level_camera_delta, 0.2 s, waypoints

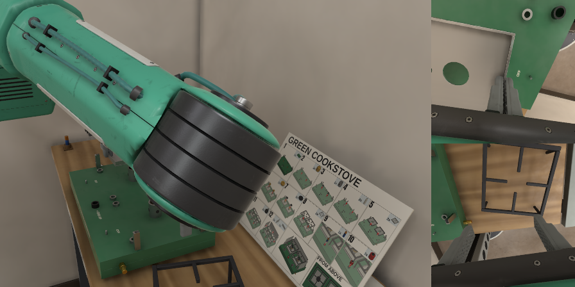R -66 465 659, 0 100 0, 48 0 -88, 90. L -311 555 1105, 0 100 0, -85 0 -52, 3. Base. Camera 717, 1 42 91, 100 -3 0

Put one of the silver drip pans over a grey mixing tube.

R500500500500500501500 L507508488500510500497 B501500500
